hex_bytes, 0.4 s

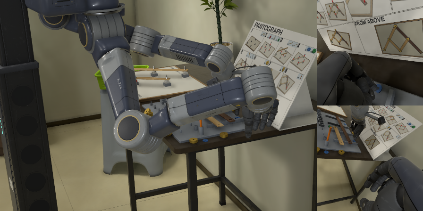R 198 501 1230, -8 95 30, 34 -26 90, 20, tips 15 30 124, 21 64 126, 4 64 125, -12 65 122, -28 67 109. L 218 599 1623, 0 100 0, -42 0 -91, 0, tips 21 -44 80, 17 -47 124, 6 -43 74, -10 -40 66, -22 -39 60. Base. Camera 629, -2 33 94, 100 6 0

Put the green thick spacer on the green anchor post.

8068047FE800800800CBD8008008008008008008008008008008008008008008005E183F71180C80C797FFF80080080080A8257F8800800800800800800800800800800800800
